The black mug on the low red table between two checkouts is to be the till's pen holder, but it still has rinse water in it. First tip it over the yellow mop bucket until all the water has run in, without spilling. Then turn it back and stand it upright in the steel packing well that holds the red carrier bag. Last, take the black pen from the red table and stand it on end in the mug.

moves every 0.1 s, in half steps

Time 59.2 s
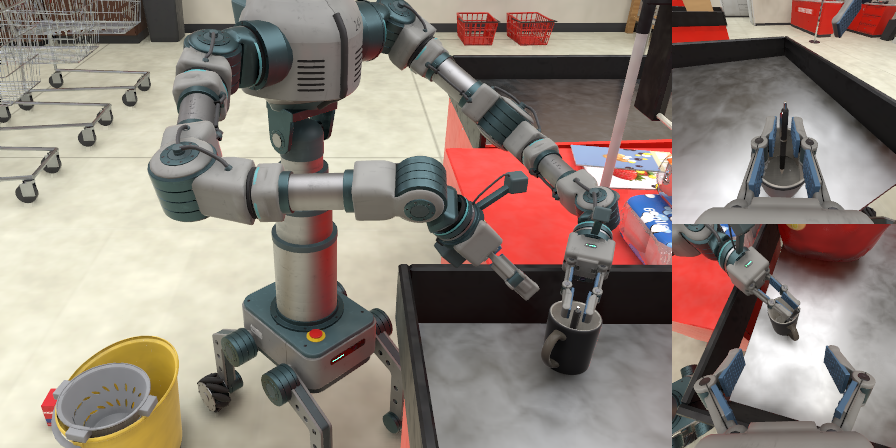C530 R563623432569571517524500403096e448588441 L593643436460532414409500542026e591614559

R500498503
hold
hold
L500494508
L507488524
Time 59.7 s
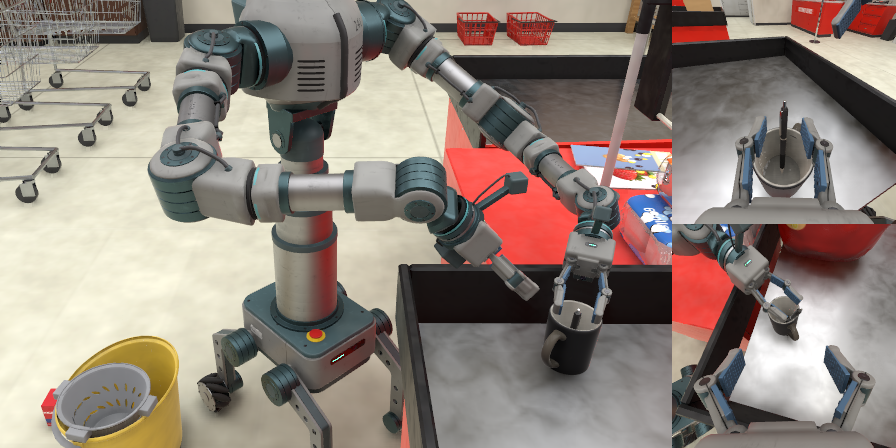C530 R563623431569570517524500403096e448588441 L593643437460532414409500542044e591614559

L515480542
L520470562
L525464572
L528458572
L528456563
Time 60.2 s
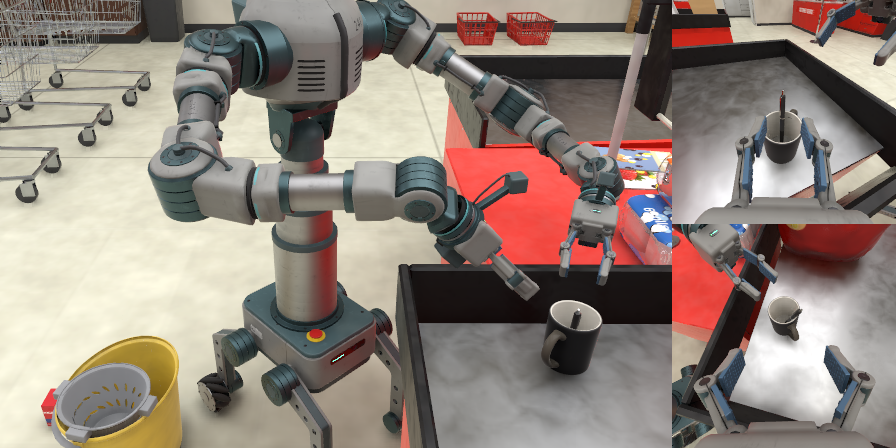C530 R563623432569570517524500403096e448588441 L600634453461532414409500541044e601613576

L522460552
L516468541
L509482523
L503492508
hold
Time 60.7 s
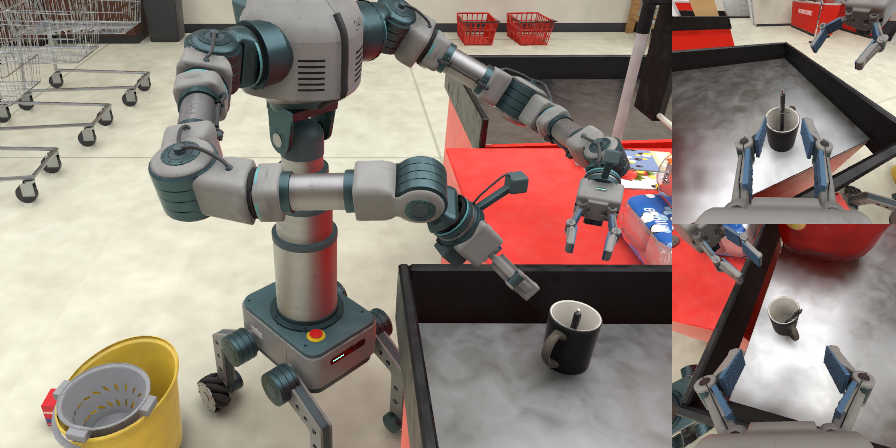C530 R563623432569571517524500403096e448588441 L603630460460532414409500542044e605610585

hold
hold
hold
hold
hold
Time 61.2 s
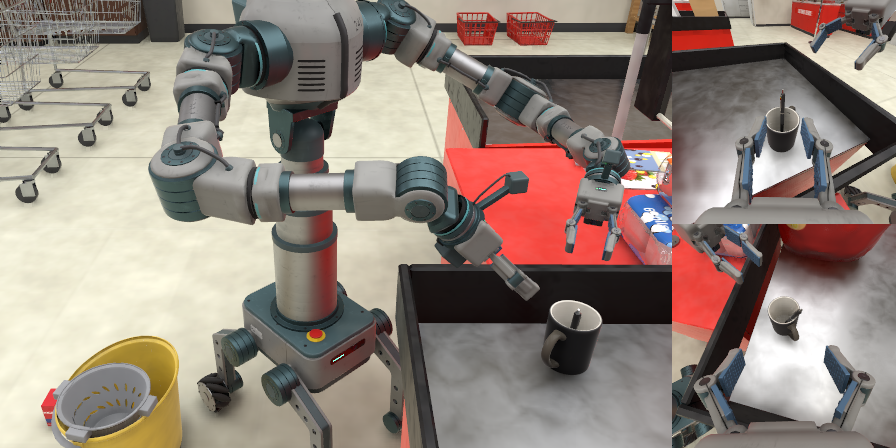C530 R563623432569571517524500403096e448588441 L603630460460532414409500542044e605610584

hold
hold
hold
hold
hold
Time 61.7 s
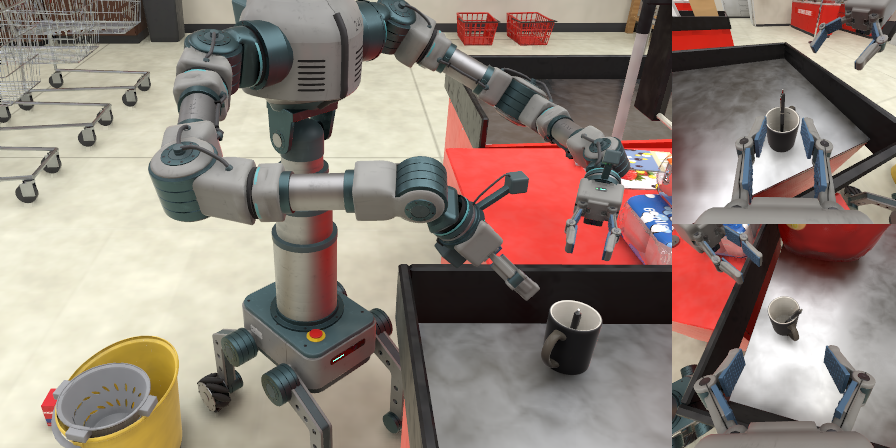C530 R563623432569571517524500403096e448588441 L603630460460532414409500542044e605610584

hold
hold
hold
hold
hold
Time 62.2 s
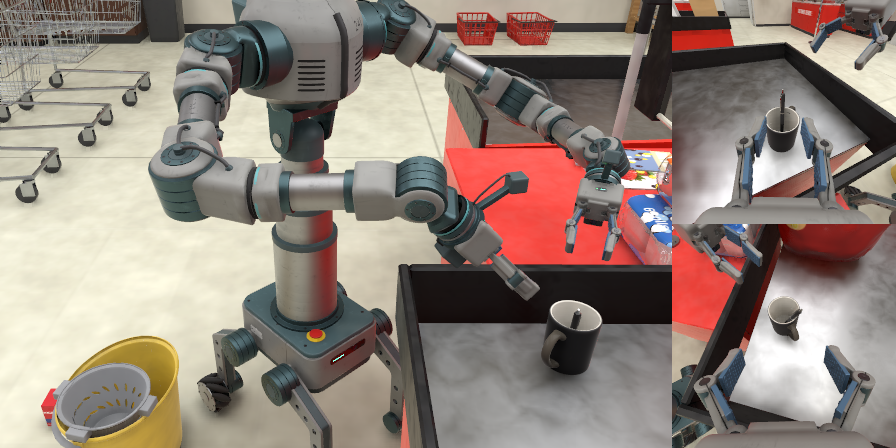C530 R563623432569571517524500403096e448588441 L603630460460532414409500542044e605610584

done
